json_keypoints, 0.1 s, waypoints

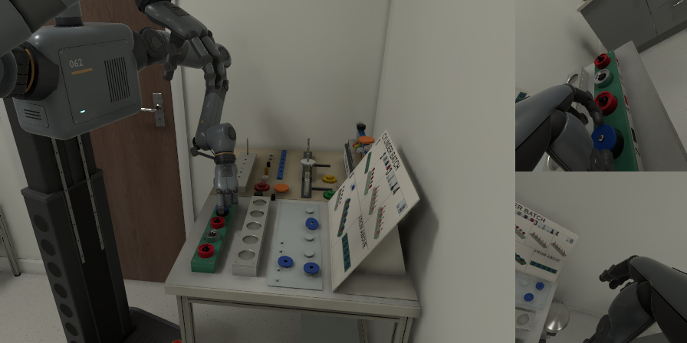R 463 -83 490, 0 0 -100, 100 0 0, 96, tips 17 -13 122, 29 106 123, 6 107 125, -18 107 121. L 362 158 42, 0 0 -100, -62 79 0, 21, tips 18 -18 108, 26 -67 108, 6 -45 64, -14 -43 56. Base. Camera 901 -688 645, -40 81 -43, 89 45 0
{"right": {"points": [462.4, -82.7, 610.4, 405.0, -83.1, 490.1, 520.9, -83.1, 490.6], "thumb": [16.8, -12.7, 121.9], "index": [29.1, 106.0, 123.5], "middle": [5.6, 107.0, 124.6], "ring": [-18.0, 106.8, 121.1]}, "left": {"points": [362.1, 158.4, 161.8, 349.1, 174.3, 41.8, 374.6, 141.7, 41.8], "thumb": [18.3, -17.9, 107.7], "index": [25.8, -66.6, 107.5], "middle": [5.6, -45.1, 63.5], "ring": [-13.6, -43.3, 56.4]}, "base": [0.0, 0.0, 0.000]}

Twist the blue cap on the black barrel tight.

{"right": {"points": [468.0, -84.9, 608.5, 410.0, -84.9, 488.5, 526.0, -84.9, 488.5]}, "left": {"points": [365.4, 152.6, 151.8, 357.6, 161.4, 31.7, 373.3, 141.0, 31.9], "thumb": [20.1, -42.4, 100.2], "index": [24.9, -49.4, 99.8], "middle": [5.6, -45.1, 63.9], "ring": [-13.4, -42.0, 57.7]}, "base": [-0.2, 0.0, 0.000]}
